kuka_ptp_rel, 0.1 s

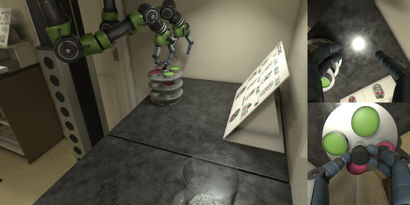R joints -44 2 110 11 -72 164, 391 107 1049, 0 0 -100, -49 -87 0, 25, tips 0 -21 145, 12 22 146, -12 21 146. L joints 6 -14 125 -24 -78 -143, 411 300 1045, 0 0 -100, 71 70 0, 60, tips 0 39 145, 12 -38 146, -12 -38 147. Torso joints 816. Base. Camera 771 -762 1353, -41 78 -48, 90 43 -7

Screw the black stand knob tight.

R: GRIP(10.4)
L: GRIP(61.0)
